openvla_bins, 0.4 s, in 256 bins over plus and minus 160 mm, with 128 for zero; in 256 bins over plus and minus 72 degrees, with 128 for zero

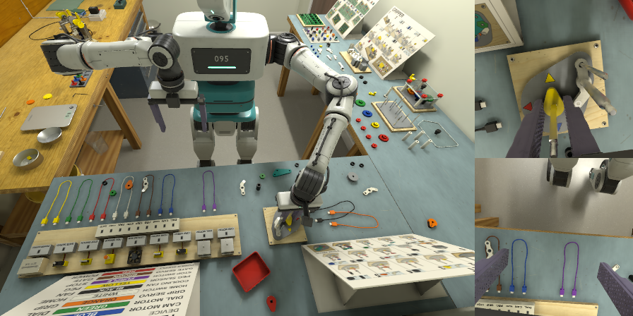R -182 -104 725, -2 59 81, 100 -1 3, 128. L 183 214 767, -2 59 81, -100 6 -7, 28. Base. Camera 782, 2 -59 -81

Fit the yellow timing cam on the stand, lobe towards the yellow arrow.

128 128 128 128 128 128 255 128 128 128 128 128 128 85 128 128 128
